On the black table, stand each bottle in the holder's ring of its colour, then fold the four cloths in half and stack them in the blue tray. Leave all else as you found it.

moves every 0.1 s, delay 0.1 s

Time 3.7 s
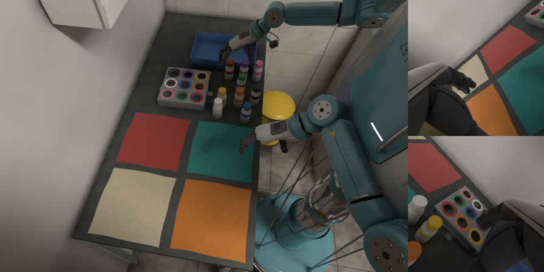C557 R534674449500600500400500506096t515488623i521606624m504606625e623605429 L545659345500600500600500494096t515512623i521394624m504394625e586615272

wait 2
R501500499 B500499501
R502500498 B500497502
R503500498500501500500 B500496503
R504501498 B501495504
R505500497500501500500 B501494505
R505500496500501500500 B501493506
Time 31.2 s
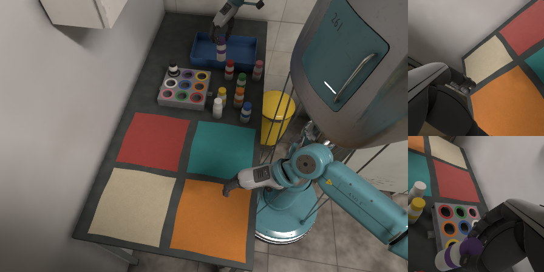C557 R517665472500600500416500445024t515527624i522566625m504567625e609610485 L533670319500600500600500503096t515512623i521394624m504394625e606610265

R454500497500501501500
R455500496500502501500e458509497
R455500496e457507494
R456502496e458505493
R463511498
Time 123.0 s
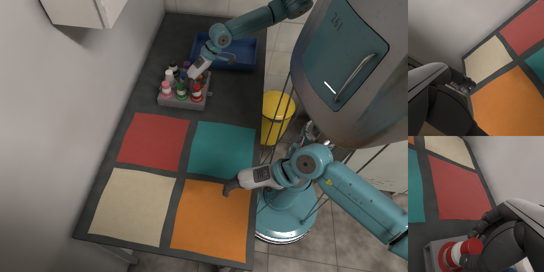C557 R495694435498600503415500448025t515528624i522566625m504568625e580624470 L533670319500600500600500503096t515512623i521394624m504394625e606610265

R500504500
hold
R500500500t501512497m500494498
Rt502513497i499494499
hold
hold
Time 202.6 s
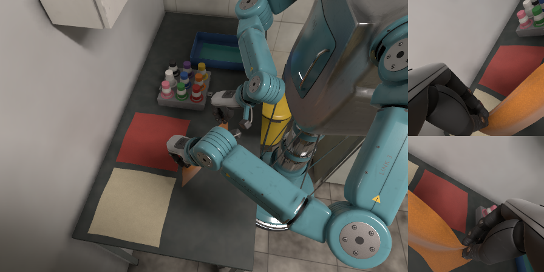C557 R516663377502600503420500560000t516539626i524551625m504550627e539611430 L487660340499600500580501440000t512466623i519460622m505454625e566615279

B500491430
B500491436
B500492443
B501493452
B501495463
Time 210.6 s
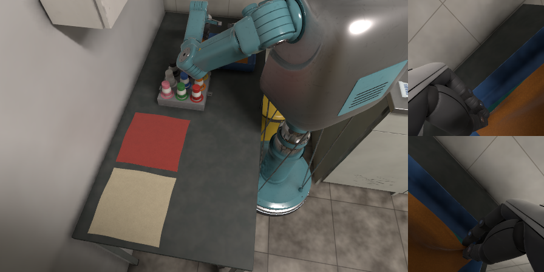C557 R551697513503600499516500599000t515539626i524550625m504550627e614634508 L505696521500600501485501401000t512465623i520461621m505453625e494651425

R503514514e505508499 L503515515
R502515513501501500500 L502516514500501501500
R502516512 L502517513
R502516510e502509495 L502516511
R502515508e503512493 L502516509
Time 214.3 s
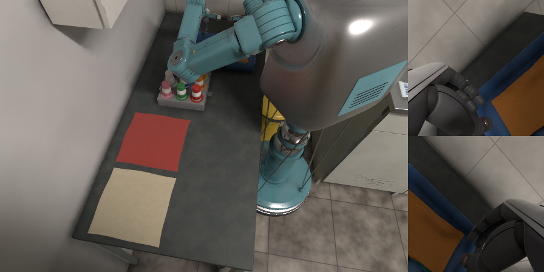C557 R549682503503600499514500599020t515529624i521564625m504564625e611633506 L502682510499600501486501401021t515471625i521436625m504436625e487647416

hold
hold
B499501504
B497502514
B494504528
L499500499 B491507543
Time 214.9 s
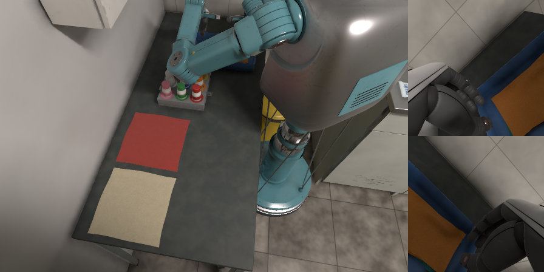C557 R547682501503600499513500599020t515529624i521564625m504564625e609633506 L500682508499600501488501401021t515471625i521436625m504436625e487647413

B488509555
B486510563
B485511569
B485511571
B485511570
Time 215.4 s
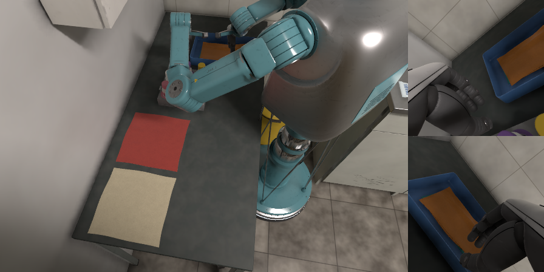C557 R529682479503600500492500600020t515529624i521564625m504564625e589633496 L482682475499600501509501400021t515471625i521436625m504436625e489647380

B486510565
B488509557
B491507546
B493505534
R500500501 B496503519
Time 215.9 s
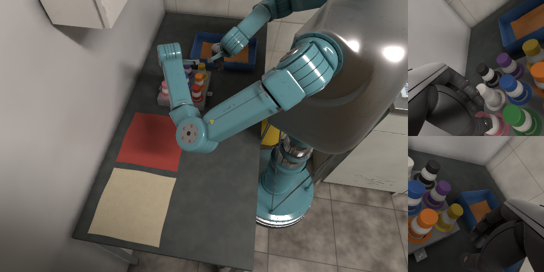C557 R516682451503600501469500595020t515529624i521564625m504564625e570633482 L471682437499600501532501405021t515471625i521436625m504436625e499647346

B499502508
B499503512
B497506526
B495510541
B494513554
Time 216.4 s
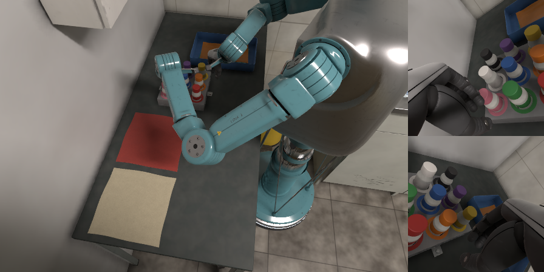C557 R512682443503600501462500593020t515529624i521564625m504564625e564633477 L468682425499600500539501408021t515471625i521436625m504436625e503647336

B493515563
B492516569
B491517571
B491517570
B492516566
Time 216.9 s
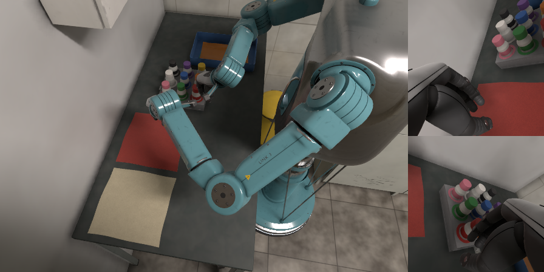C557 R504682410503600502441500581020t515529624i521564625m504564625e545633455 L465682382499600500559501420021t515471625i521436625m504436625e520647305

B493514559
B495511548
B496508536
B498505521
B499502508
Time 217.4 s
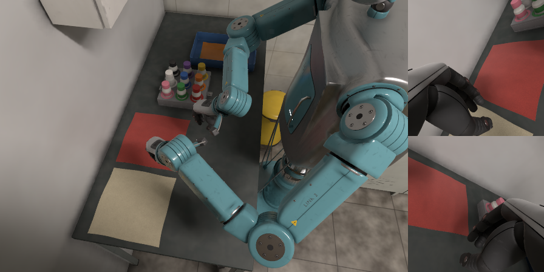C557 R503682381502600502426500567020t515529624i521564625m504564625e534633434 L470682346499600500575501433021t515471625i521436625m504436625e540647281

hold
hold
hold
hold
R497501502500499500500t500495500i500505500m500505500 L499501501500499500500t500503500i500496500m500496500
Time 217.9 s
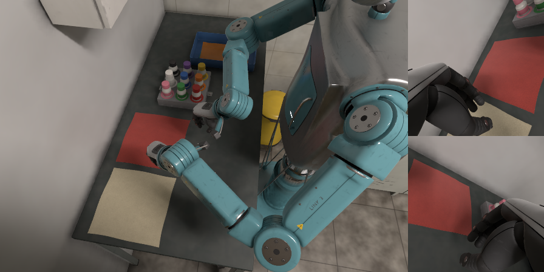C557 R503682379502600502425500566020t515529624i521564625m504564625e533633433 L471682344499600500576501434021t515471625i521436625m504436625e542647280

R495502504500498500500t500490500i500511500m500510500 L497503503500498500500t500509500i500491500m500491500
R491504507500497500500t500485500i500515500m500515500 L495505505500497500500t500514500i500486500m500486500
R487506509500496500500t500488500i500512500m500512500 L493506507500496500500t500513500i500487500m500487500
R483508513500494500500t500492500 L491508509500494500500
R480509515500492500500 L489510511499493500500
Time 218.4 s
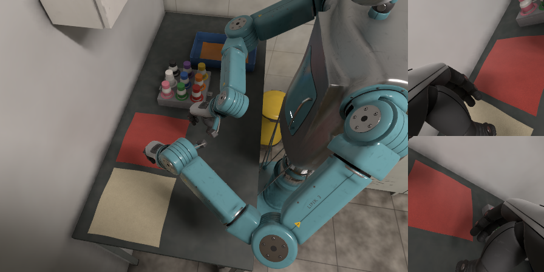C557 R499684382502600502422500563048t515516624i521578625m504579625e533632436 L469684346499600500578501438046t515483625i521422625m504422625e541648283

R476510518500491500500 L488512513499491500500
R474511520500491501500 L487513514500490501500
R474512521499491501500 L486513514500490501500
R473512521499490500500e499495519 L485513514499491500500
R472512520500490500500e499494517 L486514515499491500500
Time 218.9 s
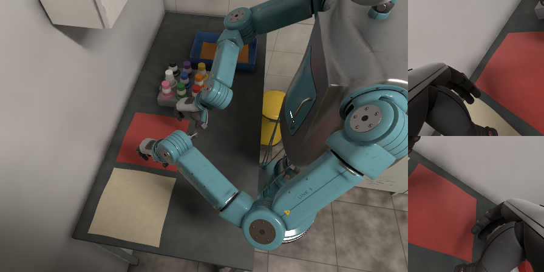C557 R487689391502600503413500550054t515512624i521581625m504581625e533631446 L462690352499600499587501451053t515487625i521419625m504419625e537652293

R472512520500490500500e500496515 L486514515500490501500
R474513521500490500500 L486515514500490501500
R474512521499490501500 L487515514499490500500
R473513520499490501500 L488518513499490500500
R474514519500490501500 L489519511500490501500
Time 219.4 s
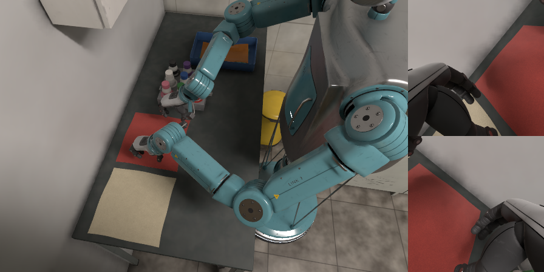C557 R472696402501600503406500533054t515512624i521581625m504581625e533630453 L455698360500600498594500467053t515487625i521419625m504419625e534654306

R476518518500490500500 L491520509500491501500
R479522516500491500500 L492521508499491501500
R483524513500494501500 L494520507499494500500
R487523510500497501500 L496519505500497500500
R491521506 L497516502
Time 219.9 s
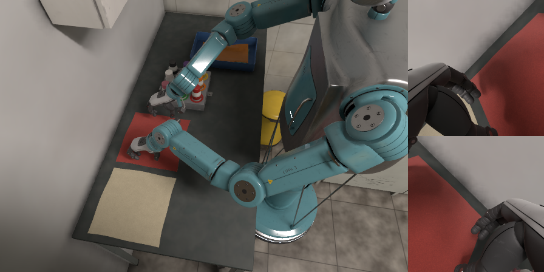C557 R460706411501600503402500518054t515512624i521581625m504581625e534633453 L450708365500600497598500482053t515487625i521419625m504419625e532655317

R494518503 L498513501
R497514503 L499509501
R498509502 L499506501
hold
L500501500
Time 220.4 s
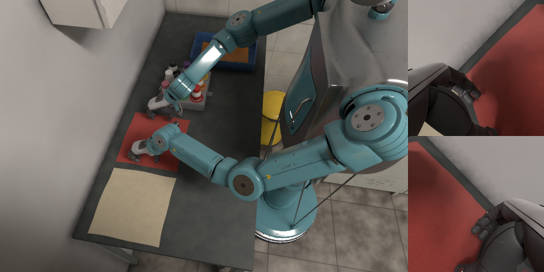C557 R457714413501600503401500517054t515512624i521581625m504581625e535636448 L449714366500600497599500483053t515487625i521419625m504419625e532655321

hold
hold
hold
R499502500 L500501500
R499504501499500500500 L500503500500499500500
R500506500 L500505501
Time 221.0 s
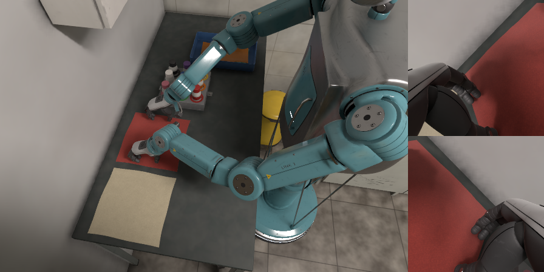C557 R457715413500600503401500517054t515512624i521581625m504581625e535637447 L449715366500600497599500483053t515487625i521419625m504419625e532655321

R500507501 L500506501
R500506500 L500506501
R500506500 L500505500
R500505500i501501500 L500505500500500500500
Ri501502500 L500504500
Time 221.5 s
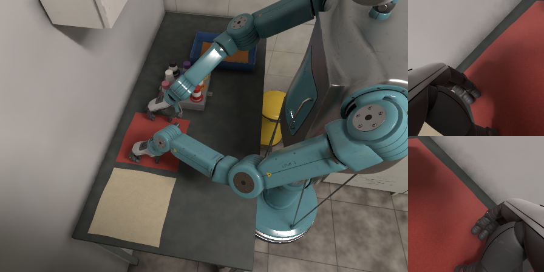C557 R457717413500600502401500517054t515511624i520580625m504581625e536638446 L449716366499600497599500484054t515487625i521419625m504419625e532655322

R500504501t500501501m500501501
Lt500500499
R501503500t500502501m500502501 Li501500500m501499500
Rt500502500i500502501
Ri500501501 L500503500
R500504501i500499500 Lt500500501
L500503500i500499501
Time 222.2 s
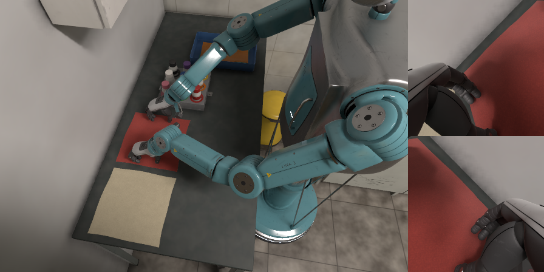C557 R457716413500600502401500517054t515512625i521582626m504581626e536638446 L449717366499600498599501484054t515488624i521419625m504419625e532655322

Rm501501500
Rm501502500 Lt501499500
Rt500503500i500497500m501498500 Lt501497500i500502500m500502501
R500503501t500505500i500495500m500495500 Lt500495500i500505500m499505501
Lm499505500
Ri500495500m500495500 Lt500495500i500506500m500506500
Ri500495500m500495500 L501503499t500495500i500506500m500506500
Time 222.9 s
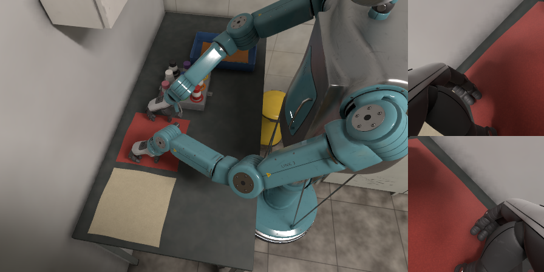C557 R457716413500600502401500517051t515513625i521578626m504579625e536638446 L449716366499600498599501484049t515486625i521422626m504421626e532655322

Ri500495500m500495500 Lm500505500
Rt500506499i500496499m500498499 Lt500496499i500504499
Rt501520496i500488497m500493498 Lt501495499i500507499m500503499
Rt503533492i499480495m500489497 Lt501483497i500514497m500507498
Rt503536490i499480494m500488497 Lt502474494i499519495m500510497
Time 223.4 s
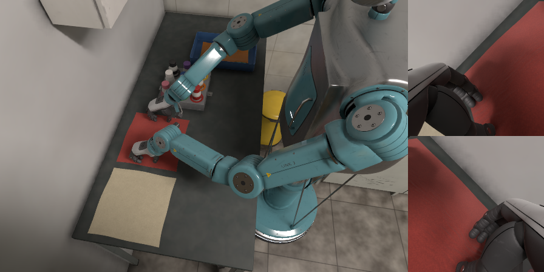C557 R457717413500600502401500517033t515522623i521567624m504572624e536638446 L449716366499600498599501484037t515480624i521428625m504427625e532655322

Rt502522493i499487496m500490498 Lt502479495i499515496m500509498
Rt500506499i500495500m500493500 Lt501492498i500507499m500506499
R500501500t501512495i500489497m500493499 Lt501489496i500509498m501508498
R500502500t502515494i500486496m500493499 L500502500t501484493i500513496m501509498
R500503500m500493499 L500503500t501483493i499514495m500509498
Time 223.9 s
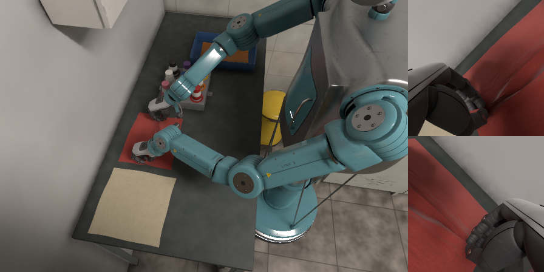C557 R457717413500600502401500517000t517543619i521555622m504558622e536638446 L449717366499600497599500484002t517459620i521444622m504440622e532655322

Rt501512496i499488496 L500503500t501484493i499513495
Rt501507498i499491497m500497500 Lt501487495i499511496m500505499
Rt500503500i500494499m500498501 Lt500492498i500508498m500503500
R501504501t500500501i500497500m500500501 Lt500497500i501505499m500501501
Rt500498501i500498500 Lt499499501i501503500
Rt500497501i500499500m500501501 Lt499501501i501502500m500500501
Rt499496502i500500501 Lt499502501i500500501
Rt499495502i500501501m500501501 Lt499502501
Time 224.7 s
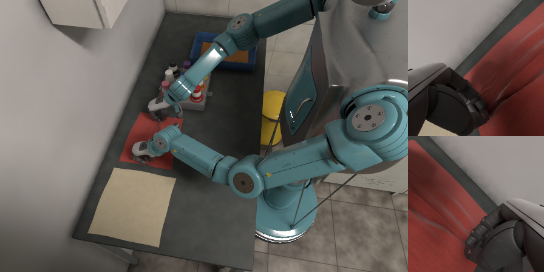C557 R457717413500600502401499517000t516540622i521553624m504555624e536638446 L449717366499600498599501484001t516462623i521446624m504444624e532655322

Ri500502501m500501501 Lt499503501m500499501
Rt500497501
Rt500501500i500501500m500500501 Lt500499500i500501500m500501500
Rt501508498i500496499m500498500 Lt500493498i500504499m500503500
Rt502515495i500491497m500495498 Lt501486495i500509496m500505498
Rt502517494i499489496m500494498 Lt501483494i499511496m501506498
Rt502517494
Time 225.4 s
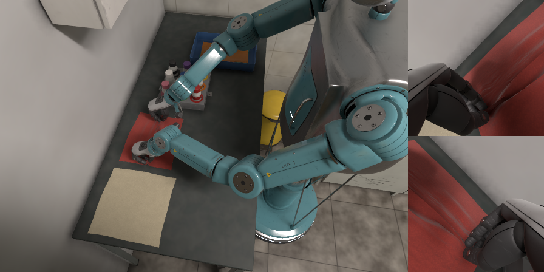C557 R457717413500600502401499517000t515539623i521552624m504554624e536638446 L449717366499600498599501484000t516462623i521448624m504445625e532655322

Rm501495498
R501505501i499488495 Lt502483493i500512495m500506497
Rt502516494m501494498
hold
Ri500488495 Lt501482493m500505498
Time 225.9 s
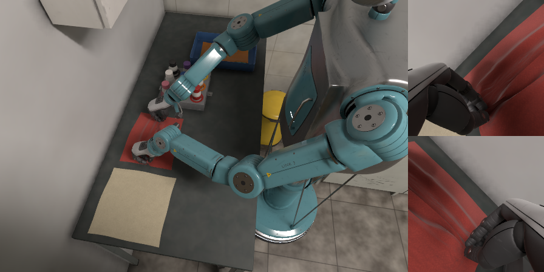C557 R457716413500600502401499517000t515541623i520552624m505553624e536638446 L449717366499600498599501484000t516461623i521448625m504447624e532655322

Ri500487495
hold
Rt502517493m500494497
hold
Rm500494497
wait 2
R502504502 L501503501
R502501502 L501500501
R501497502 L501496500
R501492501 L501491499i498513495
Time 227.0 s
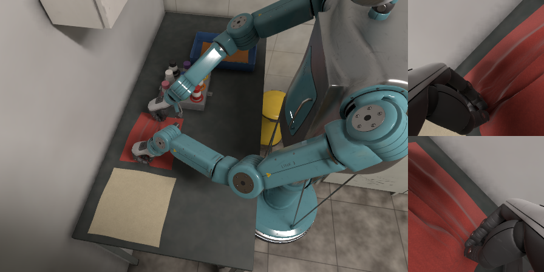C557 R457716413500600502401500517000t515541623i519550625m504552625e536638447 L449717366499600498599501484000t516461623i522448625m504450623e532655322

R500488500 L500488500t501482493
R500487500 L500487500
R500487500 L500487500m500503499
R500487500i500488495 L500487500
R499487500 L500487500t502481492i500514494
